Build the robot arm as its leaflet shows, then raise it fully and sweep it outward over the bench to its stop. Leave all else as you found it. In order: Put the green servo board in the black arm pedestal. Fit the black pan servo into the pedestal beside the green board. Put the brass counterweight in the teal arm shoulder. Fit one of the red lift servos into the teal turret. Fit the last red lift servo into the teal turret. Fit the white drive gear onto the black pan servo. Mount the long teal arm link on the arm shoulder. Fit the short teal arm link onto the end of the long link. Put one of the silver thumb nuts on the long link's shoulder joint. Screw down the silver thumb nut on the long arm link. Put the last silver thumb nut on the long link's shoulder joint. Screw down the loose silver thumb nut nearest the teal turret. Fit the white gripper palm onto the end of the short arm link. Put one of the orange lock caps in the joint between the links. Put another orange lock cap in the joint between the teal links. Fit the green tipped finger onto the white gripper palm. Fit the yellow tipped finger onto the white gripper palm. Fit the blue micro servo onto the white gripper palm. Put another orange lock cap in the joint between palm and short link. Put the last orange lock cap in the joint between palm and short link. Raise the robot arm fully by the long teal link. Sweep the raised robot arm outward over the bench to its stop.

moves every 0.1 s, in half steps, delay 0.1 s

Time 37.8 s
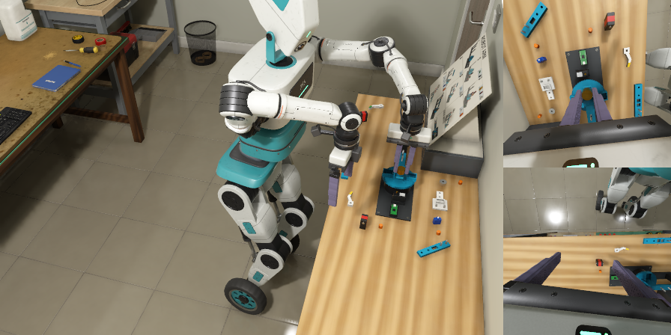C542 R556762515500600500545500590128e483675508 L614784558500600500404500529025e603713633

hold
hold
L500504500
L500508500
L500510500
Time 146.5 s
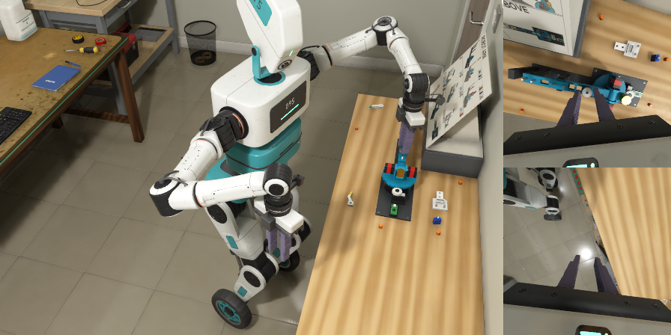C542 R507761456500600500568500427035e439721472 L621782584500600499520500402032e610707658

L500500500500390500500
L500502500500390500500e496486496
L500500500500404500500
L500498500500426500500
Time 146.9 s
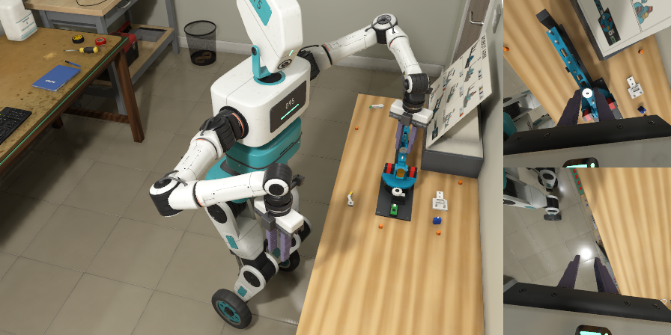C542 R508761456500600500568500427035e439721472 L621782584500600500586499448032e609704658

L500504500500452502500
L502510500
L502512500500496500500
hold
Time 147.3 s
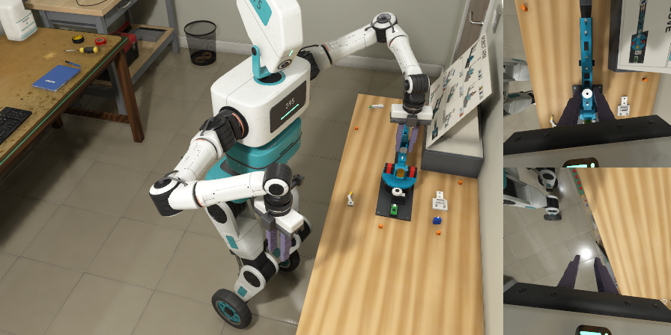C542 R507761456500600500568500427035e439721472 L621783584500600500599500484032e609703657

hold
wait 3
L500502500
hold
hold
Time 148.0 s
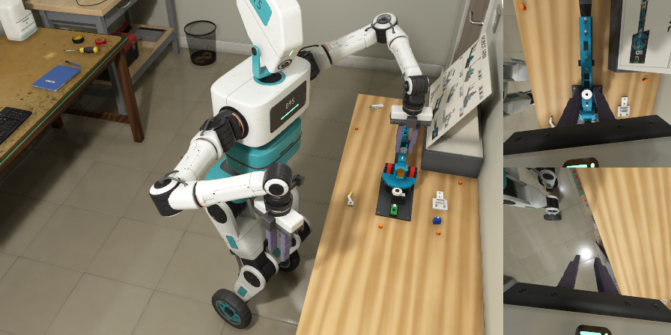C542 R507761456500600500568500427035e439721472 L621784584500600500599500484032e609704657

hold
L500500500500500500468
hold
hold
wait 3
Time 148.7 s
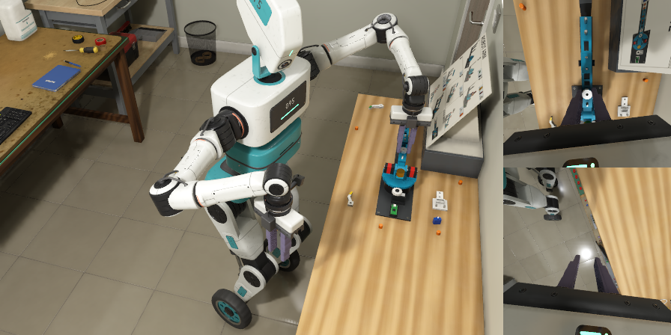C542 R507761456500600500568500427035e439721472 L621784584500600500599500484023e609704657

L500500500500516500500
L500500500500544500500
L500500500500572500500
L500500500500594500500e502506500
